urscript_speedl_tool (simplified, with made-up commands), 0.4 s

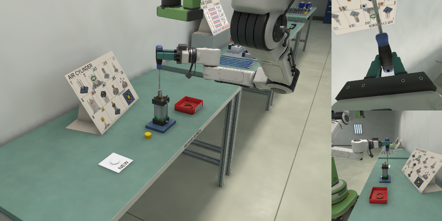R -24 346 1224, -100 -3 0, -1 2 -100, 32. Base. Camera 684, 0 45 89, 100 -1 0

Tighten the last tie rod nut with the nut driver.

speedl(in_tool([0.000, 0.000, -0.001, 0.68, -0.01, -0.03]), a=5)
rq_move(255)
set_base([0.000, 0.000, 0.000])
